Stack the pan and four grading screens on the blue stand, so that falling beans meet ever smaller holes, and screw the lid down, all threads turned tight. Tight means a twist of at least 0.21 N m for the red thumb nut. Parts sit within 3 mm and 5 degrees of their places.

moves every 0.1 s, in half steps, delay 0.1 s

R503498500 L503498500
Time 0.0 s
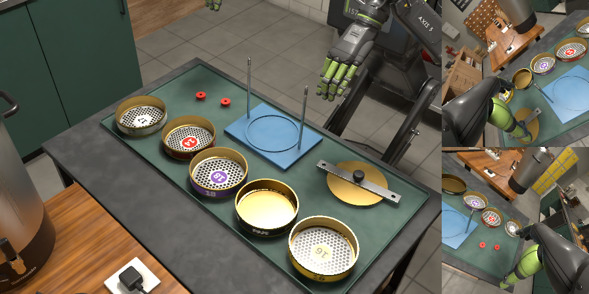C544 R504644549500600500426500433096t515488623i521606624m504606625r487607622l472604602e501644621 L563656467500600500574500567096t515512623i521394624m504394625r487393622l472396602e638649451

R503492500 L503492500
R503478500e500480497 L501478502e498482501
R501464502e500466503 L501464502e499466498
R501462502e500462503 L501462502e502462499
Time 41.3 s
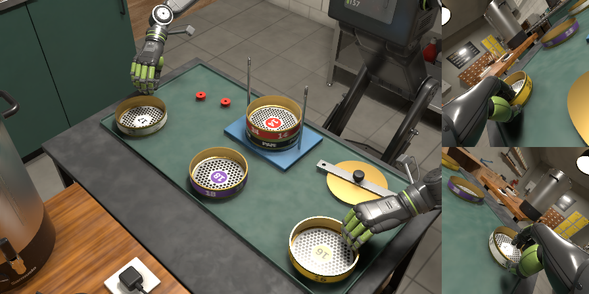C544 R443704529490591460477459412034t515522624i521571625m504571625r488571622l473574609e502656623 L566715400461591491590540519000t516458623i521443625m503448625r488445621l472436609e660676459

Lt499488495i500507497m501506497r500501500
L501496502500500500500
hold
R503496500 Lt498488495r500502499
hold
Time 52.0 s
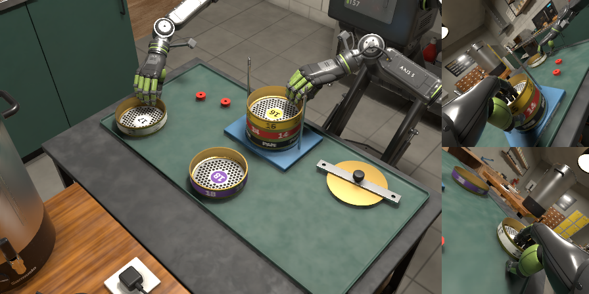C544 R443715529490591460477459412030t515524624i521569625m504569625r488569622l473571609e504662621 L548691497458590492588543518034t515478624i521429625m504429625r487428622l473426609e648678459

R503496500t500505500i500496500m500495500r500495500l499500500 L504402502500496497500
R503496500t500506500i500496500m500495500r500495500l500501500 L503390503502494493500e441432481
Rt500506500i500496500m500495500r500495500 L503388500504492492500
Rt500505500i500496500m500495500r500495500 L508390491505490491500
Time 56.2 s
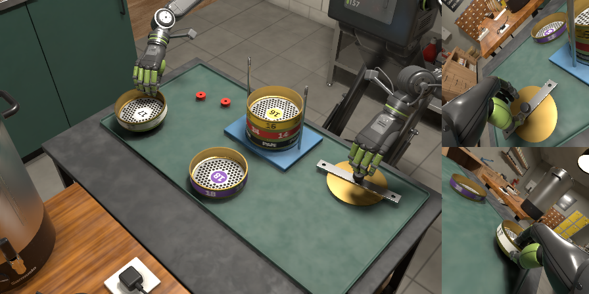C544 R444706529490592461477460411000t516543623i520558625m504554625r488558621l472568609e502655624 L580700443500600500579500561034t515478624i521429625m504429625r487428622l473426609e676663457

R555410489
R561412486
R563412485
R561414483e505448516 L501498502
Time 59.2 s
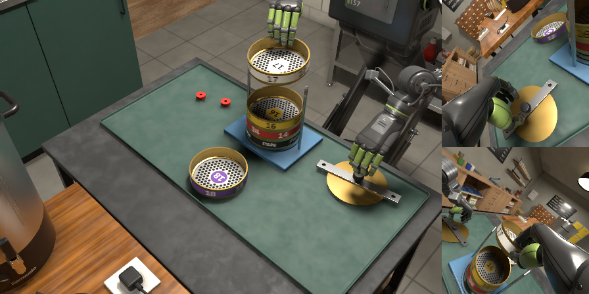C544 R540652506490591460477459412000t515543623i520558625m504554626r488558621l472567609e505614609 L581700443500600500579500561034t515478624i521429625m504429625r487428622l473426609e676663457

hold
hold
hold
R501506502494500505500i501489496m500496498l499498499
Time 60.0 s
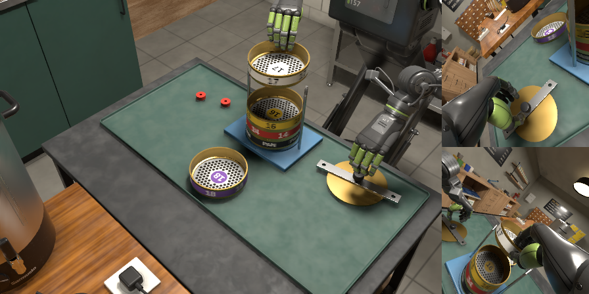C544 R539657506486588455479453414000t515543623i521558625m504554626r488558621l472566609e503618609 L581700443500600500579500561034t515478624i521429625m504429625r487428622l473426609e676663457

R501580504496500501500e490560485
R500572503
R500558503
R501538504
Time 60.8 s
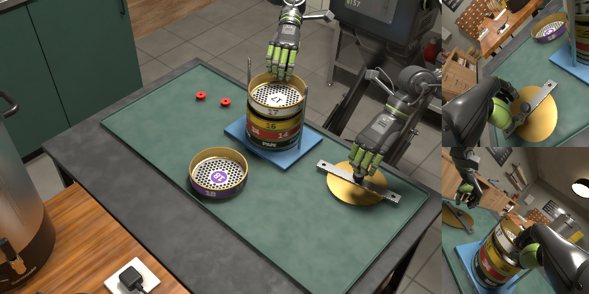C544 R539680506485587453480451415000t515542623i522558625m504554626r488559621l472566609e500635605 L581700443500600500579500561034t515478624i521429625m504429625r487428622l473426609e676663457

hold
R500496503
R498498504496500501500
R495500504493500501500
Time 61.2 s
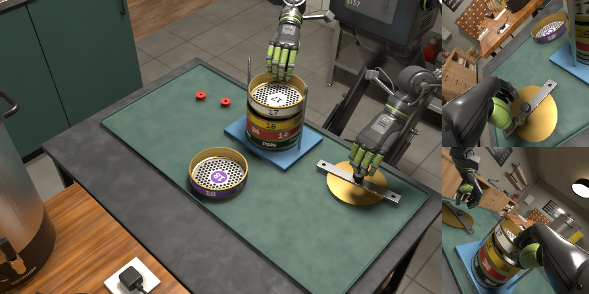C544 R539680506485587453480451415000t515542623i522558625m504554626r488559621l472566609e500635605 L581700443500600500579500561034t515478624i521429625m504429625r487428622l473426609e676663457

R497504505493500501500
R497508505494500502500
R498508504
R498508501
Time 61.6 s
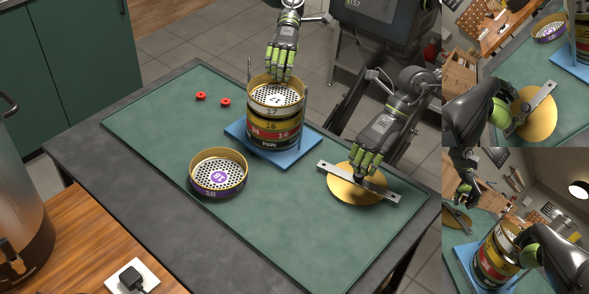C544 R539681506484585450480448417000t515542623i522558625m504554626r488559621l472566609e500639607 L581700443500600500579500561034t515478624i521429625m504429625r487428622l473426609e676663457

R501506502
R501504504500500500500
R502502506504500499500
R501500507506500498500
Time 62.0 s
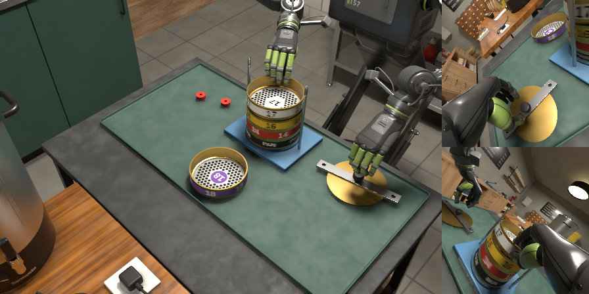C544 R538684506484585450480447417000t515542623i522558625m504554626r488559621l472566609e500640607 L581700443500600500579500561034t515478624i521429625m504429625r487428622l473426609e676663457

R502498506504500499500
R501498504504500499500e502480493
R501498502e501484494
R500496500e500496497
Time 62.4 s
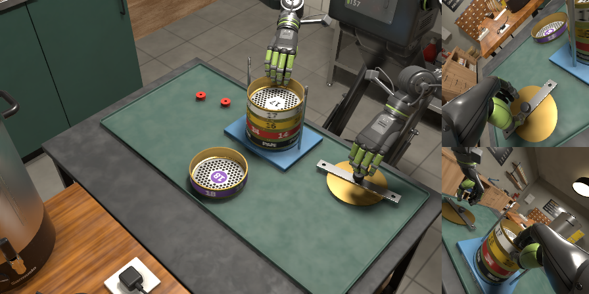C544 R539684507485587454480452415000t515542623i522558625m504555626r488559621l472566609e500637606 L581700443500600500579500561034t515478624i521429625m504429625r487428622l473426609e676663457

R500498500t499514494r500496498l501499500e502506496
R500498500498500501500
hold
R500496503
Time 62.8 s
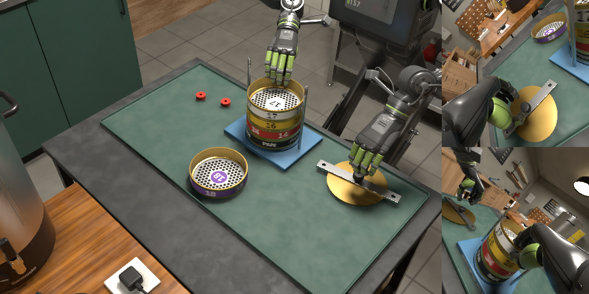C544 R538684507485588454480452415000t515542623i522558625m504554626r487558621l473566609e500637606 L581700443500600500579500561034t515478624i521429625m504429625r487428622l473426609e676663457

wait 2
R500498503t499508497i499495498m500498499r500498499
Rt500501500i500500501m500501500r500501500l500501500
Rt500498500i500502500m500502500r500502500l500502500
Rt500496500i501504500m500504500r500504500l500505500
Rt499488500i500510499m500508499r500509500l500510500
Rt499480500i500516500m500513499r500514500l500511500
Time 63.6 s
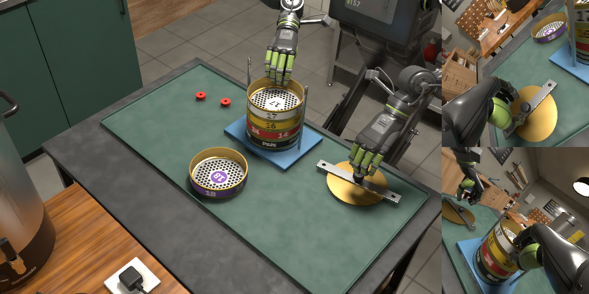C544 R538684507485587454480452415005t515539624i522561625m504558626r487562621l473570609e500637606 L581700443500600500579500561034t515478624i521429625m504429625r487428622l473426609e676663457

Rt500485500i499510500m500512499r500508501l500506500
Rt500492500i499503500m500508500l500499500
Rl500496500
hold
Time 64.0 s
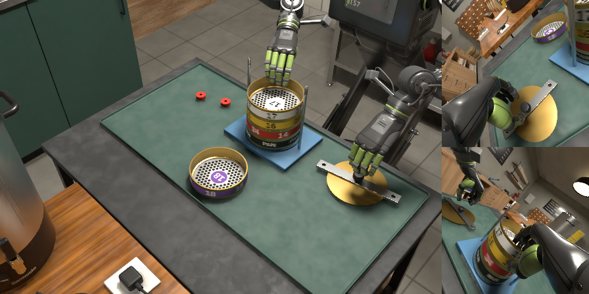C544 R538684507485587454480451415034t515523624i521572625m504570625r487572622l473576609e500637606 L581700443500600500579500561034t515478624i521429625m504429625r487428622l473426609e676663457

R503488503
R503468503
R490448513500498500500
R471440531500496500500
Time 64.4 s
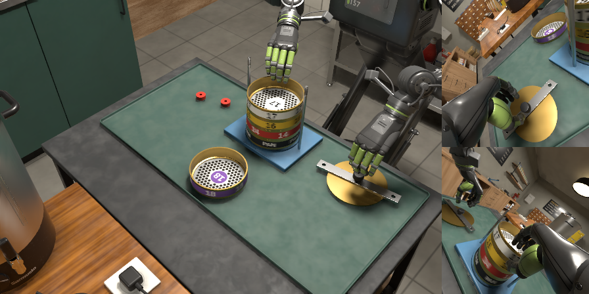C544 R538680507485587454480452415034t515523624i521571625m504571625r487571622l473574609e500636606 L581700443500600500579500561034t515478624i521429625m504429625r487428622l473426609e676663457

R450450549502492499500e508466605
R430474563502486499500e520478626
R414492560504484499500
R406500546504482499500
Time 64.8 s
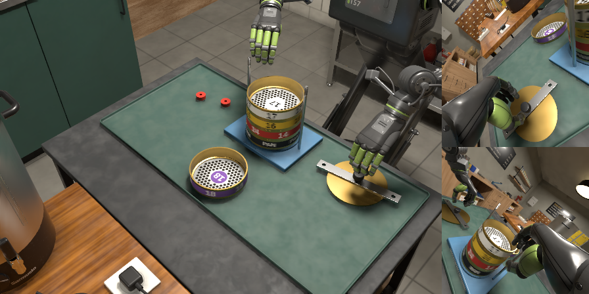C544 R526672517489588454486453413034t515523624i521571625m504571625r487571622l473574609e502629626 L581700443500600500579500561034t515478624i521429625m504429625r487428622l473426609e676663457

R410498516503482497500
R426498485502486499500
R441500466502488499500
R454500465502490499500
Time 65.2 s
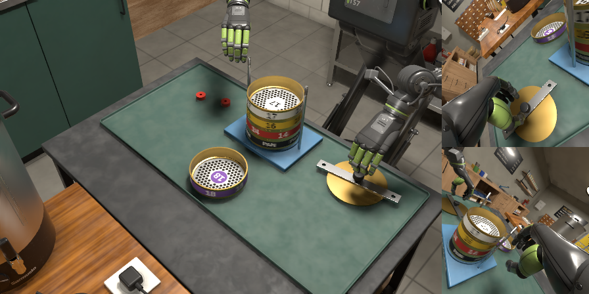C544 R508673519496589455496455411034t515523624i521571625m504571625r487571622l473574609e506623636 L580700443500600500579500561034t515478624i521429625m504429625r487428622l473426609e676663457

R466496474500494500500
R474496480e511450450
R480502482501496502500e499488464
R480504482e496500470
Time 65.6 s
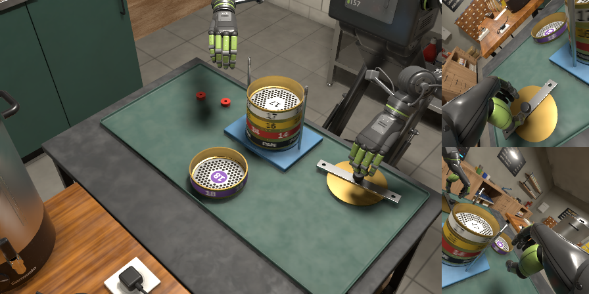C544 R501673512498589455500455411034t515523624i521571625m504571625r487571622l473574609e509607623 L581700443500600500579500561034t515478624i521429625m504429625r487428622l473426609e676663457

R481504480502496499500e496500470
R481502480502496499500e496500467
R479510465500494500500e495504450
R472526437500490500500e490520418
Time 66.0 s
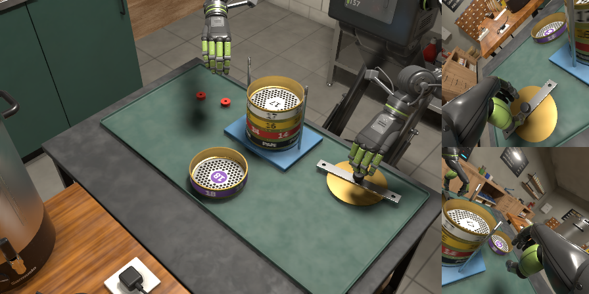C544 R497674508499590456503456410034t515523624i521571625m504571625r487571622l473574609e508606617 L580700443500600500579500561034t515478624i521429625m504429625r487428622l473426609e676663457

R472542415502486499500e485546396
R482554409504484499500e486566398
R492562411503484500500e491580404
R497562414500486500500e499588408
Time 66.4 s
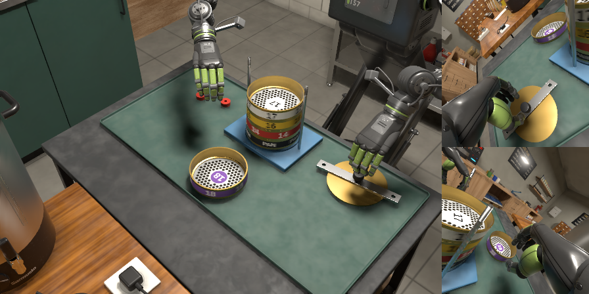C544 R492684490505591459513459410034t515523624i521571625m504571625r487571622l473574609e506614597 L580700442500600500579500561034t515478624i521429625m504429625r487428622l473426609e676663457

R498562422500488500500e509592413
R498562434502490499500e517592416
R499556452500492500500e520582432
R498542476e514558463
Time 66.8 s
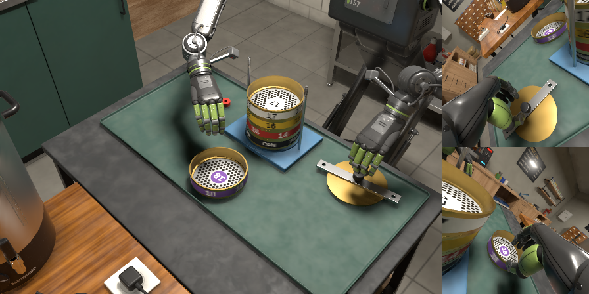C544 R491696475509592461520460411034t515523624i521571625m504571625r487571622l473574609e507633578 L581700443500600500579500561034t515478624i521429625m504429625r487428622l473426609e676663457

R498526494e506532485
R500510503e502514493
Re500504497
hold
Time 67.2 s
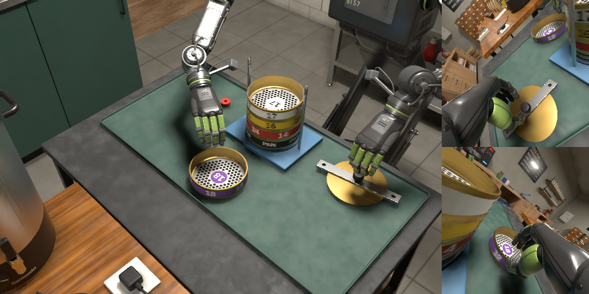C544 R491703471509591461522459411034t515523624i521571625m504571625r487571622l473574609e509640573 L581700443500600500579500561034t515478624i521429625m504429625r487428622l473426609e676663457

hold
R500514503
R498532504499502498500
R500542503
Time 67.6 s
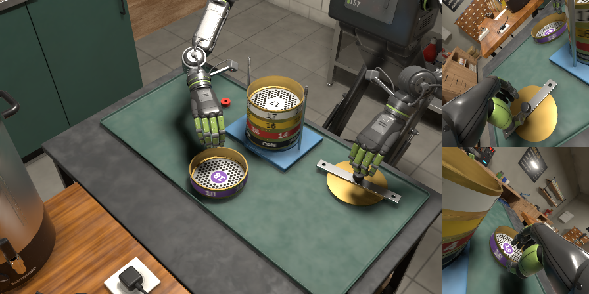C544 R491706471509591461522459411034t515523624i521571625m504571625r487571622l473574609e509641573 L581700443500600500579500561034t515478624i521429625m504429625r487428622l473426609e676663457

R500538503
R503532503
R501524504
R501512504
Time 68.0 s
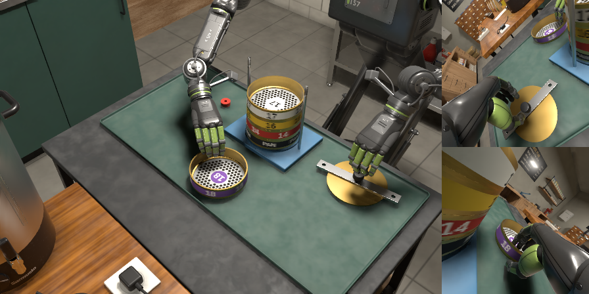C544 R491714471510591460521459411034t515523624i521571625m504571625r487571622l473574609e510648571 L581700443500600500579500561034t515478624i521429625m504429625r487428622l473426609e676663457

R500502503500500500500
hold
hold
R501498504t500504500i500496500m500496500r500494500l500495500
hold
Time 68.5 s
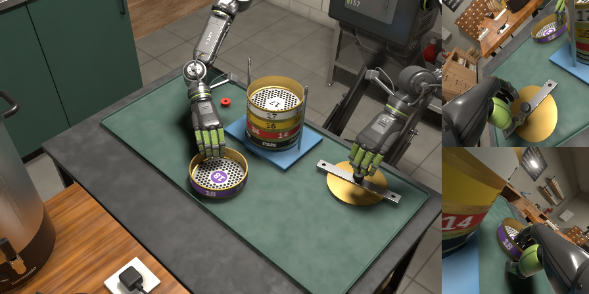C544 R491715471510591460521459411034t515523624i521571625m504571625r487571622l473574609e511650571 L581700443500600500579500561034t515478624i521429625m504429625r487428622l473426609e676663457

Rm500496500r500494500l500495500
Rt500503500i500497500m500496500r500494500l500495500
Ri500497500m500496500r500494500
Rt500503500i500497500m500496500r500494500l500501500
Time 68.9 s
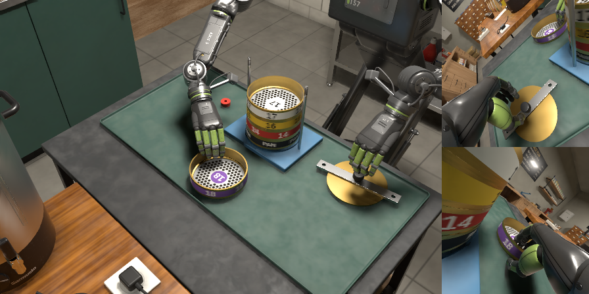C544 R491715471510591460521459411026t515526624i521568625m504567625r487565622l473569609e511650571 L581700443500600500579500561034t515478624i521429625m504429625r487428622l473426609e676663457

Rt500503500i500496500m500496500r500494500
Rt500503500m500496500r500494500
Rt500503500i500496500m500495500r500494500
Rt500503500i500496500m500495500r500499499
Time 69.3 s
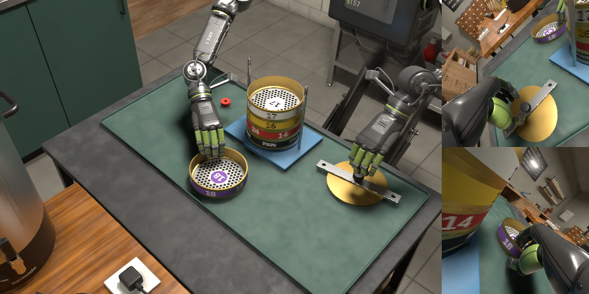C544 R491715471510591460521459411017t515530624i521563625m504561625r487557622l473569609e511650571 L581700443500600500579500561034t515478624i521429625m504429625r487428622l473426609e676663457

Rt500504500i500496500m500495500
Ri500496500m500495500
Rt500498500i500496500m500495500
Rt500501500i500499500m500499500
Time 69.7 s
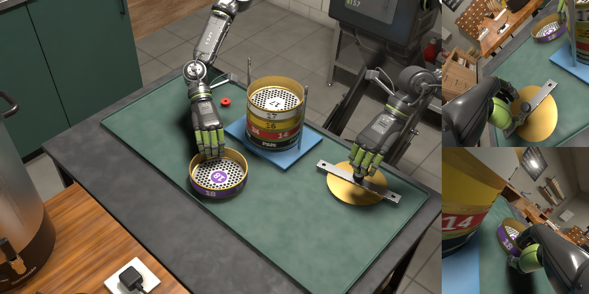C544 R491715471510591460521459411008t515534624i521559625m504556625r487557622l472569609e511650571 L581700443500600500579500561034t515478624i521429625m504429625r487428622l473426609e676663457

Rt501507498i500497499m501499499r501499500
Rt501516495i500493497m501497498r501498499
Rt502520492i500490496m501495497r501497499l500499500
Rt501512496i500493497m500496498r500498499
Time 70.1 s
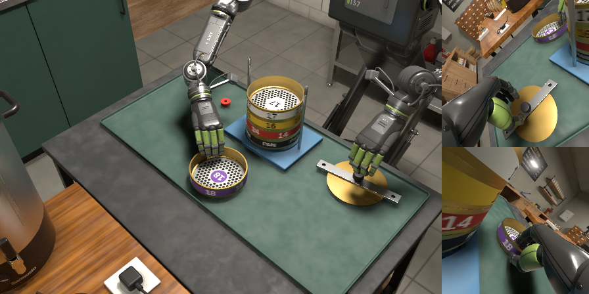C544 R491715471510591460521459411000t516541622i521556625m504553625r488555621l472569609e511650571 L581700443500600500579500561034t515478624i521429625m504429625r487428622l473426609e676663457

Rt500508498r500499500
hold
Rt501509497i499493498m500496499
Rt501510496i499492497m500495498r500498499
Rt501511496i499491497l500499500
hold
Rt501512496m501495498
Rt501513495i500491497
R500494503i500490497m500494498l500499500
R500488503m500494497
R503476503i499490496
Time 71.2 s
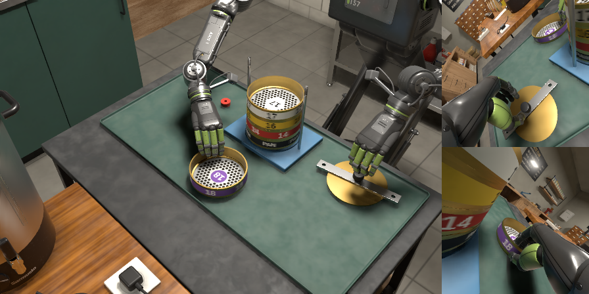C544 R491715471510591460521459411000t516541623i521556625m504553625r488555621l472568609e511650571 L581700443500600500579500561034t515478624i521429625m504429625r487428622l473426609e676663457

R503462503t501515494l501499500
R503444503t501517493i499489495
R504428505
R506412508l500499500
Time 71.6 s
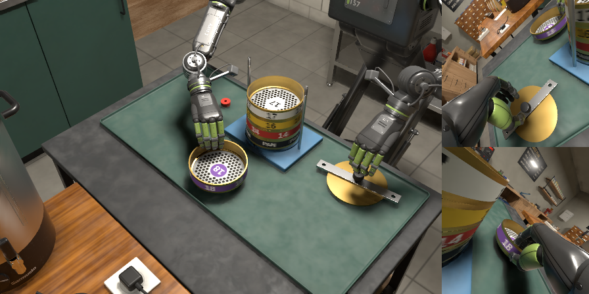C544 R491706471510591461521459411000t516541623i521555625m504552625r488555621l473567609e510644573 L581700443500600500579500561034t515478624i521429625m504429625r487428622l473426609e676663457

R509402508498502501500
R512396508
R512394511499502498500
R510390510499502498500
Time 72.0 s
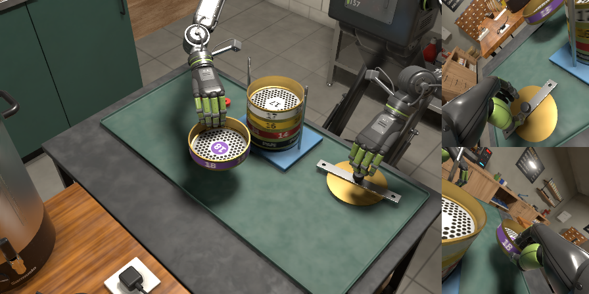C544 R493686472509591460520459411000t516541623i521555625m504552625r488555621l473566609e508629577 L581700443500600500579500561034t515478624i521429625m504429625r487428622l473426609e676663457

R509392511499504498500e508440522
R514392514e509442524
R522396518498504501500e511440530
R540408530498510501500e515430544
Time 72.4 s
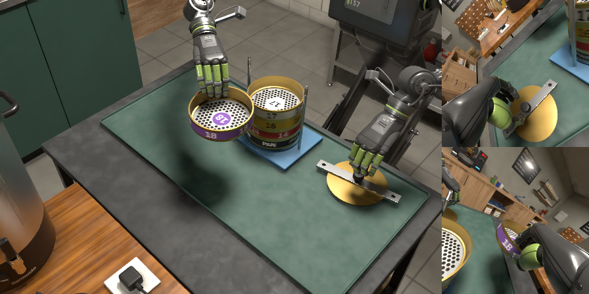C544 R496663474509591460518459410000t516541623i521555625m504552625r488555621l473566609e510614583 L581700443500600500579500561034t515478624i521429625m504429625r487428622l473426609e676663457

R558426546499516498500
R575454557499522498500
R583478564498524501500
R586494567498524501500
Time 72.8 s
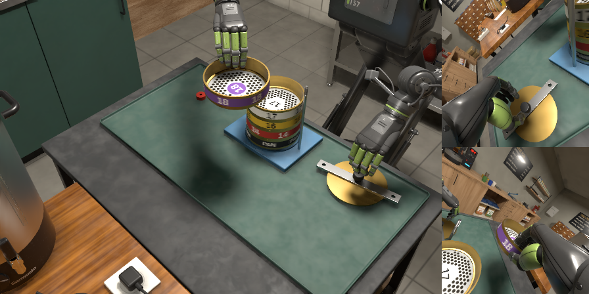C544 R509651484503591459505459409000t516541623i521555625m504552625r488555621l473566609e515596595 L581700443500600500579500561034t515478624i521429625m504429625r487428622l473426609e676663457

R586498567500526500500
R588500567500524500500
R586502564500522500500e561446525
R574502559500520500500e546462522
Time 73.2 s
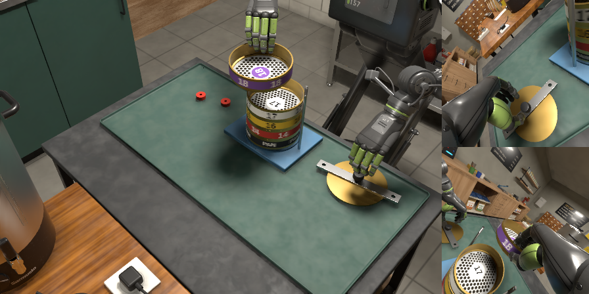C544 R528651498495591459488458410000t516541623i521555625m504552625r488555621l473566609e529580604 L581700443500600500579500561034t515478624i521429625m504429625r487428622l473426609e676663457

R558502546500518500500e530478514
R538502531500512500500e515490509
R525504518500506500500e507496502
R512500508e502500499
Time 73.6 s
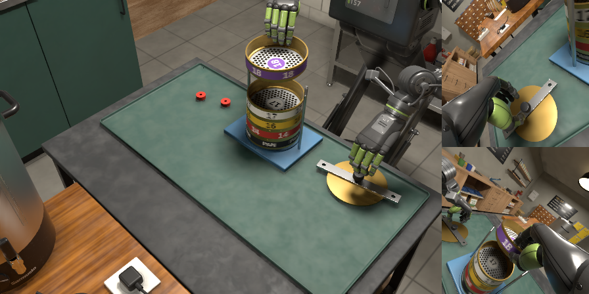C544 R538652506491591460478459412000t516541623i521555625m504552625r488555621l473566609e536574608 L581700443500600500579500561034t515478624i521429625m504429625r487428622l473426609e676663457

hold
R501496504
R501496504498500501500
hold
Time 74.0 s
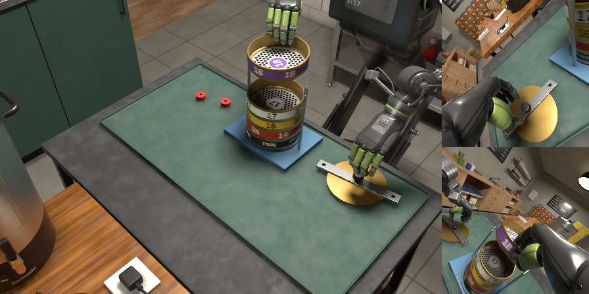C544 R539652507490591460477459412000t516541623i521555625m504552625r488555621l473566609e536574608 L581700443500600500579500561034t515478624i521429625m504429625r487428622l473426609e676663457

hold
R500514500495500504500e464526493
R499534498489500506500e431552484
R499554498e414574474
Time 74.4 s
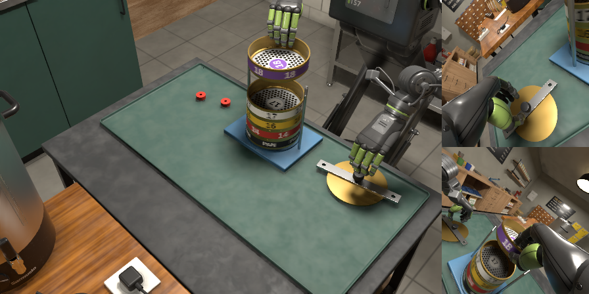C544 R540655506488590458478457413000t516541623i521555625m504552625r488555621l473566609e534576607 L581700443500600500579500561034t515478624i521429625m504429625r487428622l473426609e676663457

R502566499494500502500e417584467
R503566500e429584470
R503554500e447574479
R503534503e464554488
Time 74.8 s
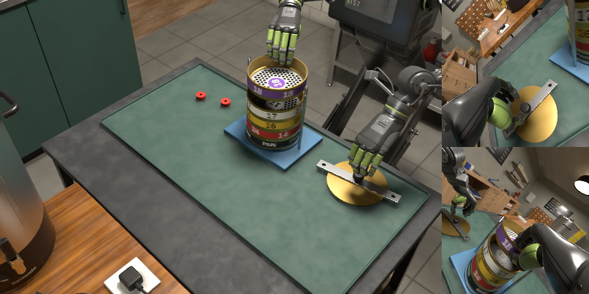C544 R539668505487589456478454414000t516541623i521555625m504552625r488555621l473566609e517592601 L580700443500600500579500561034t515478624i521429625m504429625r487428622l473426609e676663457

R502520506t499517493m500494497r500499500l500499500e476536496
Re488516502
hold
hold
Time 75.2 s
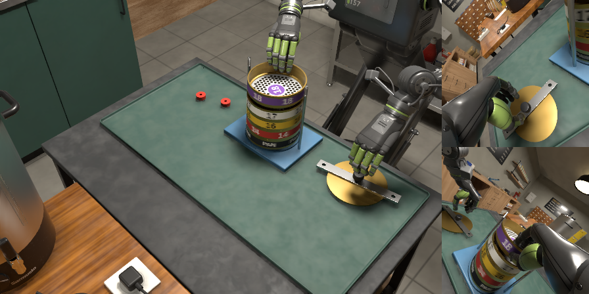C544 R539673505487589456479454414000t516541623i521555625m504552625r488555621l473566609e512600600 L581700443500600500579500561034t515478624i521429625m504429625r487428622l473426609e676663457

hold
R500498503496500501500e490514503
R498500504e484526508
R497502505496500501500e482532510
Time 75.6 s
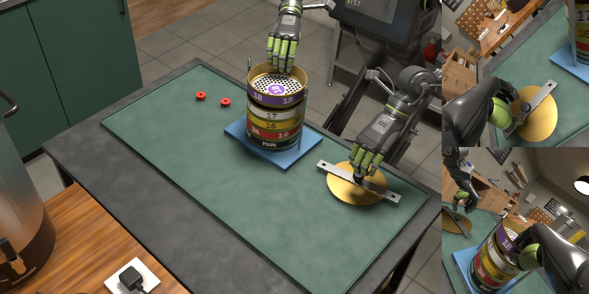C544 R539673505487588455479453414000t516541623i521555625m503552625r488555621l473566609e511601600 L581700443500600500579500561034t515478624i521429625m504429625r487428622l473426609e676663457

R497504505496500501500e484530508
R498506504496500501500
R500508503
R500506503
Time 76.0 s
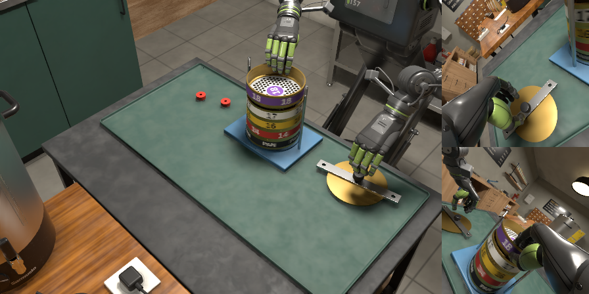C544 R539675505487587453479451415000t516541623i521555625m503552625r488555621l473566609e508607601 L581700443500600500579500561034t515478624i521429625m504429625r487428622l473426609e676663457

R501504504500500500500
R501500504504500499500
R502500506506500498500e501496502
R499498506506500498500e498502507
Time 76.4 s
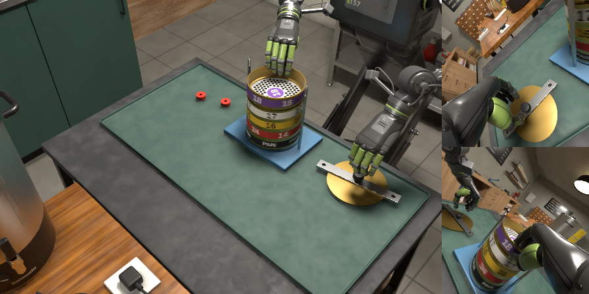C544 R539676506488588455479453414000t516541623i521555625m503552625r488555621l473566609e508607601 L581700443500600500579500561034t515478624i521429625m504429625r487428622l473426609e676663457

R499500506506500498500e498504504
R500498503503500500500e499502498
R500496500i499490496m501493496r500498499e499502498
R499498498
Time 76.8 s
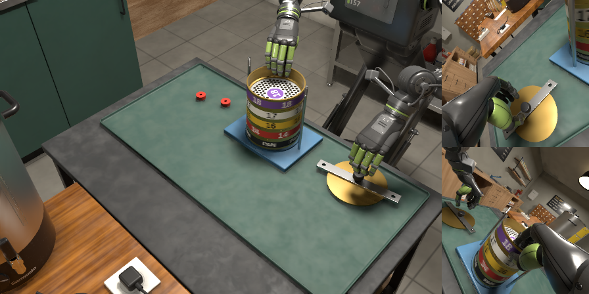C544 R539676506489590458478457412000t516541623i521555625m503552625r488555621l473566609e508607601 L581700443500600500579500561034t515478624i521429625m504429625r487428622l473426609e676663457

R500498500496500501500
hold
R498498501
hold
